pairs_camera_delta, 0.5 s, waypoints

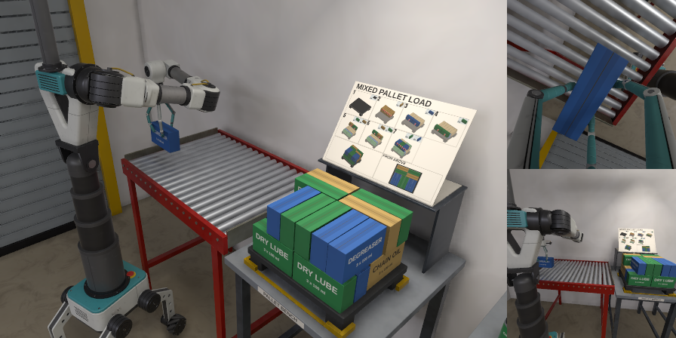R -431 -179 1901, 2 88 47, -77 31 -55, 77, tips 0 -42 204, 42 22 200, -40 23 199. Base. Camera 1674, 0 -89 -46

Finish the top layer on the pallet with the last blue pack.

position x=+123 y=+46 z=-138 rotation rx=-0.3 ry=+18.2 rz=+9.7 grip=-15 thumb thumb_x=+0 thumb_y=+8 thumb_z=-1 index index_x=-2 index_y=-6 index_z=-1 middle middle_x=+1 middle_y=-5 middle_z=-1 | base forward=+0 left=+0 turn_left=+0.0
